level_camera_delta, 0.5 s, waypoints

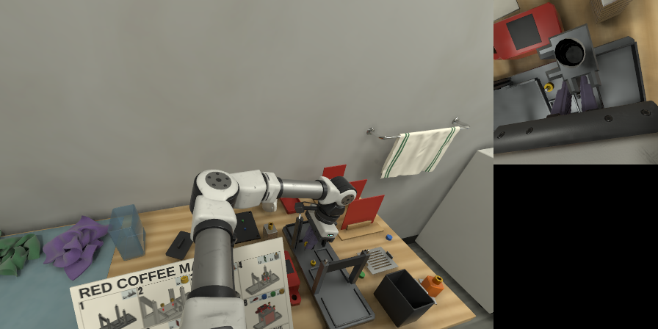R 203 621 450, -26 97 -4, -15 1 99, 15. Base. Camera 680, 0 57 82, 100 0 0

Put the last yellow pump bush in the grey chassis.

R501503501500500500485 B500500500
